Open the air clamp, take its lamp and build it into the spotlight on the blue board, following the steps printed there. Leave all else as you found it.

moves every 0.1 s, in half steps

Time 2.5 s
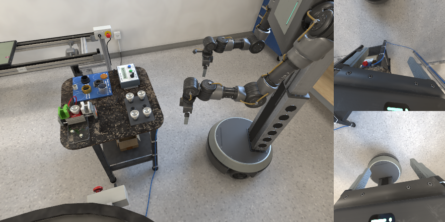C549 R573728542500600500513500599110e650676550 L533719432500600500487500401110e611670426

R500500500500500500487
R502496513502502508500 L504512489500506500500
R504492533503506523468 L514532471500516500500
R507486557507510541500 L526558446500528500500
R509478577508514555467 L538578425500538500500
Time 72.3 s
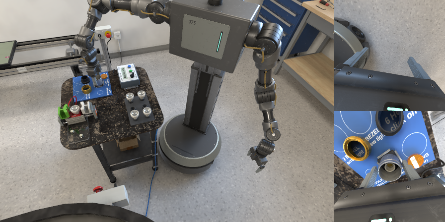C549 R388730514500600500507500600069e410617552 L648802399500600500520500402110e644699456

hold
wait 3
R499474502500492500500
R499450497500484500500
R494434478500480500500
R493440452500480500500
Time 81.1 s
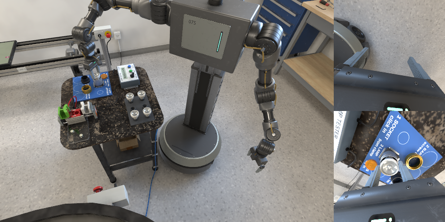C549 R388719514500600500459500409049e413614558 L648802399500600500520500402110e644699456

R500488500
R502480501502498501500
R501482503
R503492502
hold
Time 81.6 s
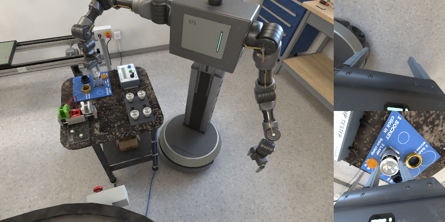C549 R389716515500600500459500409049e414614559 L648802399500600500520500402110e644699456

hold
hold
hold
R500500500
R500504500
R500508500
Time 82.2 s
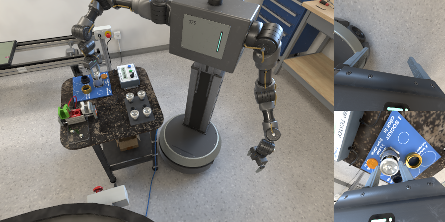C549 R389717515500600500459500409049e414614559 L648802399500600500520500402110e644699456

R500510500
R500510500
R500510500
R500512500
R500512500
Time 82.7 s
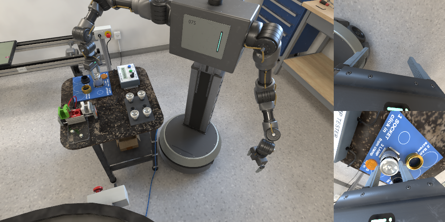C549 R389720515499600500459500409049e413614558 L648802399500600500520500402110e644699456

R500498500
hold
hold
R502500501
hold
hold
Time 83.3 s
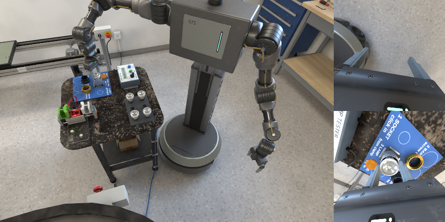C549 R389719515500600500459500409049e413614558 L648802399500600500520500402110e644699456

R502488501498502499500
R502478501
R503480499
hold
hold
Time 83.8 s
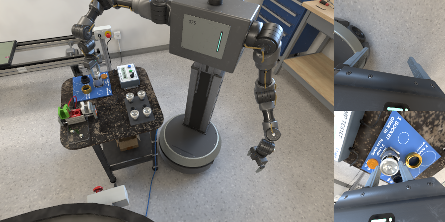C549 R389716515500600500459500409049e414614560 L648802399500600500520500402110e644699456

hold
hold
hold
hold
hold
hold
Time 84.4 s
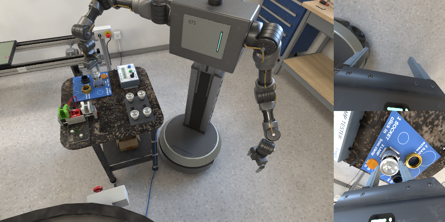C549 R389716515500600500459500409049e414614560 L648802399500600500520500402110e644699456

R499500497
R499504497
R500508500
R502510501
R502510501
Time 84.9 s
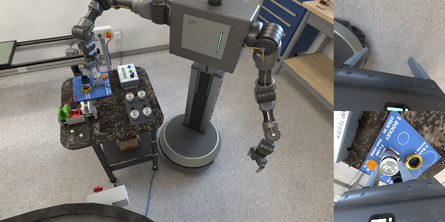C549 R389718515500600500459500409049e414614559 L648802399500600500520500402110e644699456

R500512500
R500512500
R500512500
R500500500
hold
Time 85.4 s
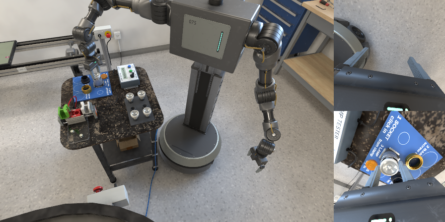C549 R389719515500600500459500409049e413614558 L648802399500600500520500402110e644698456

hold
hold
hold
hold
R502488501
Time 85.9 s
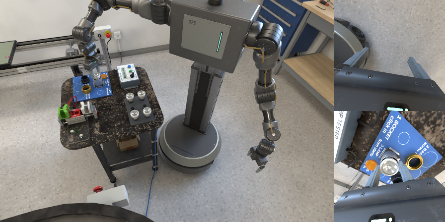C549 R389719515500600500459500409049e413614558 L648802399500600500520500402110e644699456

R502480501503500499500
R500482500
R502490497
hold
R501500498
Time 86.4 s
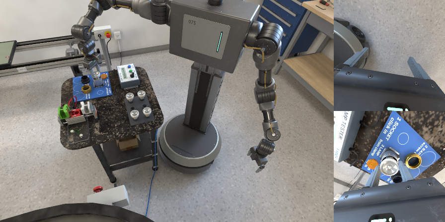C549 R389716514500600501458501409049e414614559 L648802399500600500520500402110e644699456

hold
hold
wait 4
R501500503
hold
hold
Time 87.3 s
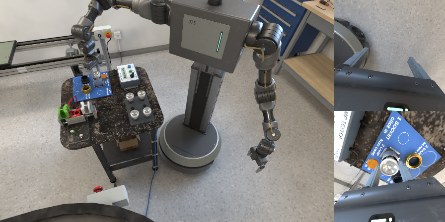C549 R389716515500600501459501409049e414614559 L648802399500600500520500402110e644699456

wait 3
R499500497
R499504497
R498510499
R500512500
R500512500
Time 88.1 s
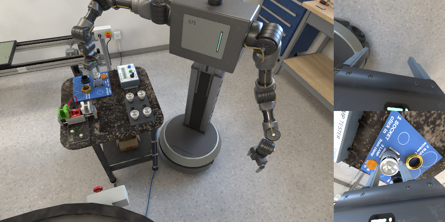C549 R389718514500600501459501409049e413614558 L648802399500600500520500402110e644699456

R500510500
R500510500
R502510501
R500500500
hold
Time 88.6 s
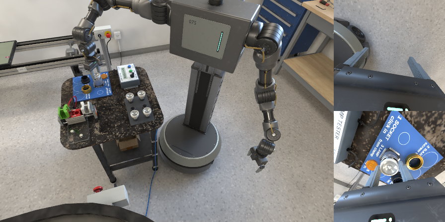C549 R389719514500600501458501409049e413614557 L648802399500600500520500402110e644698456

hold
hold
hold
hold
R500488500497500501500
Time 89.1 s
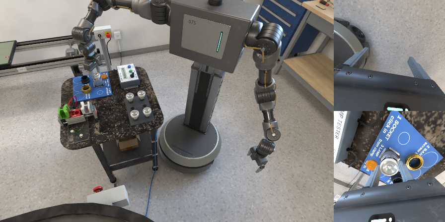C549 R389719514500600501459501409049e413614557 L648802399500600500520500402110e644699456

R500480500
R502482501
R503492499
R501498498
hold
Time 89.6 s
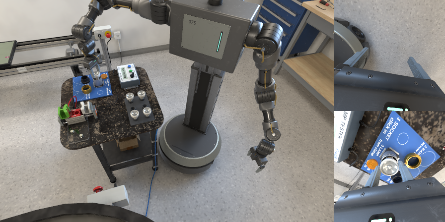C549 R389716514500600500458500409049e414613559 L648802399500600500520500402110e644699456

hold
hold
hold
hold
R500502500
R500506500
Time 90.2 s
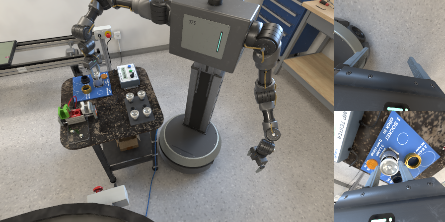C549 R389717514500600500458500409049e414613559 L648802399500600500520500402110e644699456

R500510500
R500510500
R500510500
R502512501
R502512501
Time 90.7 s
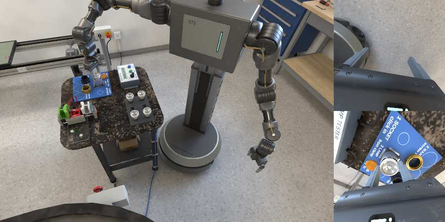C549 R389719514500600500458500409050e413614558 L648802399500600500520500402110e644699456

R500512500
R500500500
hold
hold
hold
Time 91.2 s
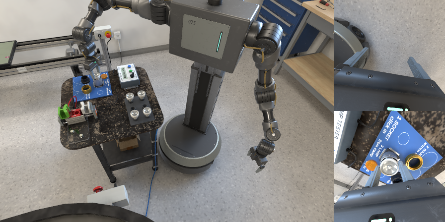C549 R389719514500600500459500409049e413614558 L648802399500600500520500402110e644699456

hold
hold
R500488500502498501500
R500478500
R500480500
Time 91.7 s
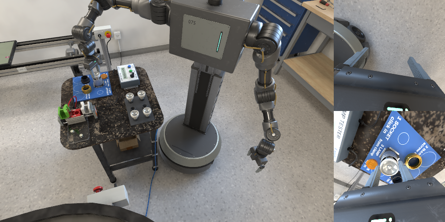C549 R389717514499600500459500409049e413613559 L648802399500600500520500402110e644699456

R499490497
hold
hold
hold
hold
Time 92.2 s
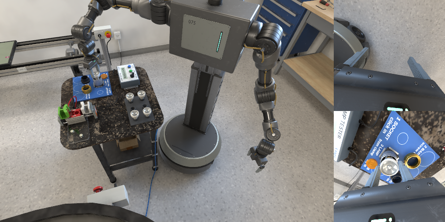C549 R389716514500600500459500409049e414613559 L648802399500600500520500402110e644699456

R500502504503500506500
R496502507505500512500
R497506505
R499508502501500505500
R500510500
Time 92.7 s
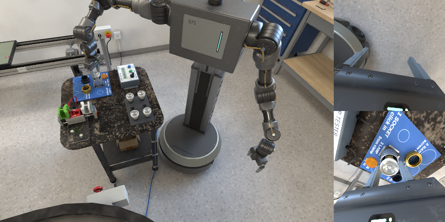C549 R388718515494600503459500409049e414613559 L648802399500600500520500402110e644699456

R500508500
R500504500
hold
hold
R500500500499500495500
R500500500497500489500
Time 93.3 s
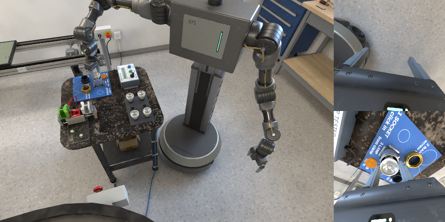C549 R388718515494600502459500409049e413613558 L648802399500600500520500402110e644699456

R501500498497500489500
hold
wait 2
R500500500
hold
hold
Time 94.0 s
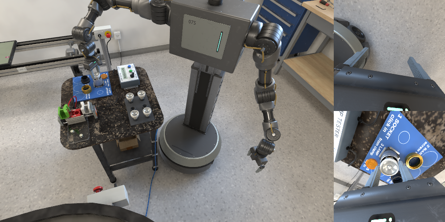C549 R388719515499600501459501409049e413613557 L648802399500600500520500402110e644699456

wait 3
R500504500
R500506500
R500508500
R500508500
R500508500
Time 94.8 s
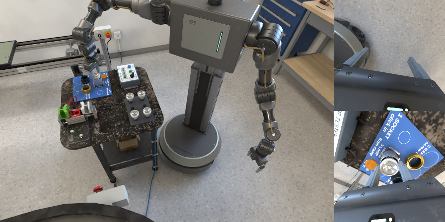C549 R388720515499600501459501409049e413614557 L648802399500600500520500402110e644699456

R500508500
R500508500
R500508500
R500508500
R500506500
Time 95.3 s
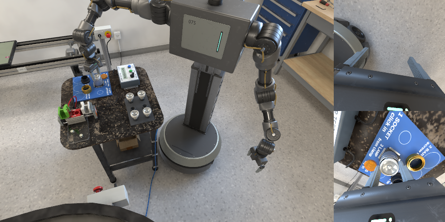C549 R388722515499600501459501409050e412614556 L648802399500600500520500402110e644699456

hold
R500500500
hold
hold
hold
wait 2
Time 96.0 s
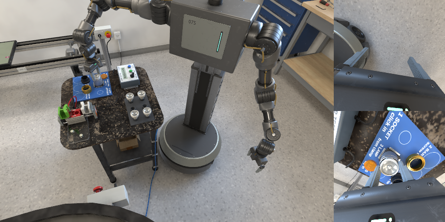C549 R388722515499600501459501409049e412614556 L648802399500600500520500402110e644699456

R500500500500500500514
R502500501500500500512
hold
hold
hold
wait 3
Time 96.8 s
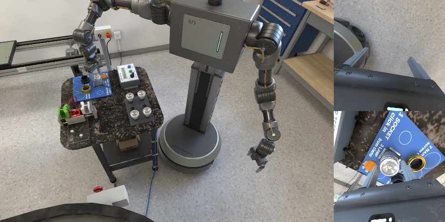C549 R388722515499600501459501409061e412614556 L648802399500600500520500402110e644699456

R496484495500474500500
R490468490500446500507
R478466478500418500500
R468476468500402500517
R458490457501394498500
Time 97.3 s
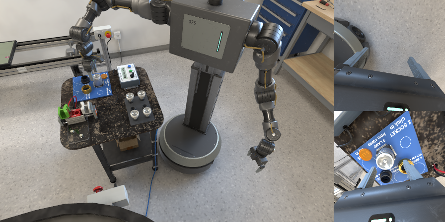C549 R386717512499600501497501400075e411613554 L648802399500600500520500402110e644699456

R450500451501390498500
R450508451499390497500
R455514454498396499500
R465524464500424500500
R474532473499456502505e486508453
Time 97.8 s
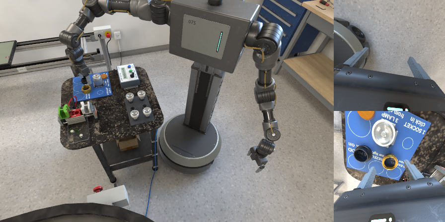C549 R375718501500600500576500435078e406616540 L648802399500600500520500402110e644699456

R483538486499482502500
R492536493
R498526499500500500497
hold
hold
